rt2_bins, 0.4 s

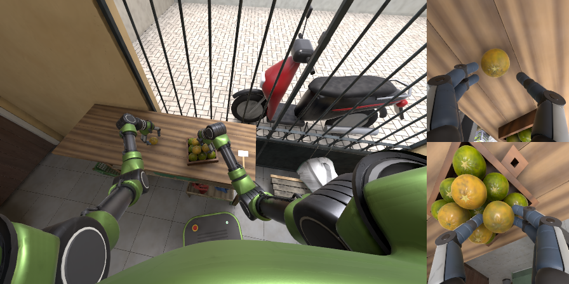R 543 -30 91, 0 0 -100, -71 -70 0, 47, tips 0 -32 145, 12 31 147, -12 32 146. L 681 306 57, 0 0 -100, 64 -77 0, 65, tips 0 41 145, 12 -41 147, -12 -41 146. Base. Camera 104 -8 845, 53 -8 -85, -15 -99 0

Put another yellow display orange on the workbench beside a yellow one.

0 106 98 133 128 128 133 190 128 128 128 128 128 128 128 128 128 98 67 147 128 128 128 122 128 128 128 128 128 128 128 128 128 128 128 128
